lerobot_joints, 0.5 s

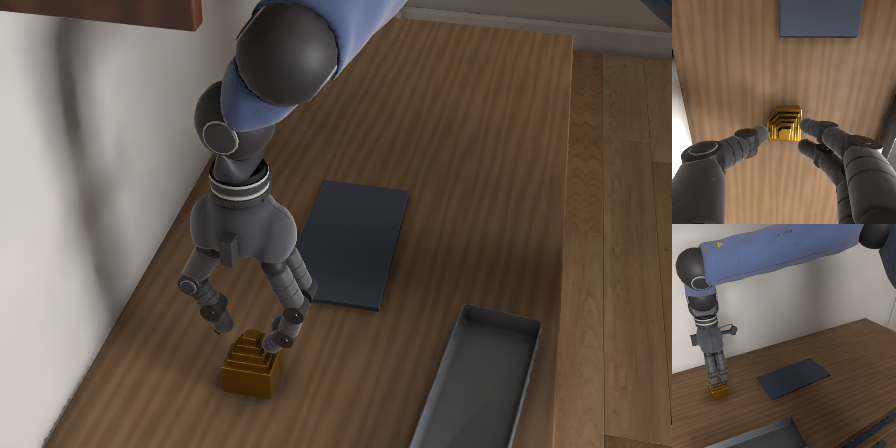R joints 128 14 -120 94 -69 35 -3, 784 -1 87, -1 0 -100, -98 19 1, 40, tips 0 -32 177, 15 30 178, -15 30 178. Torso joints 369. Camera 635 784 833, 6 -79 -61, -100 -8 1
{"j1.pos": 127.7, "j2.pos": 14.3, "j3.pos": -119.8, "j4.pos": 93.6, "j5.pos": -68.8, "j6.pos": 35.3, "j7.pos": -2.7, "grip.pos": 26, "thumb_x.pos": 0.0, "thumb_y.pos": -31.9, "thumb_z.pos": 176.8, "index_x.pos": 15.2, "index_y.pos": 30.1, "index_z.pos": 178.5, "middle_x.pos": -15.2, "middle_y.pos": 30.1, "middle_z.pos": 178.2, "t1.pos": 369.1}

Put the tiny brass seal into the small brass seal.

{"j1.pos": 130.8, "j2.pos": 17.4, "j3.pos": -120.3, "j4.pos": 96.3, "j5.pos": -69.9, "j6.pos": 36.9, "j7.pos": -4.0, "grip.pos": 75, "thumb_x.pos": 0.0, "thumb_y.pos": -72.6, "thumb_z.pos": 177.0, "index_x.pos": 15.2, "index_y.pos": 71.3, "index_z.pos": 178.7, "middle_x.pos": -15.2, "middle_y.pos": 71.4, "middle_z.pos": 178.5, "t1.pos": 369.1}
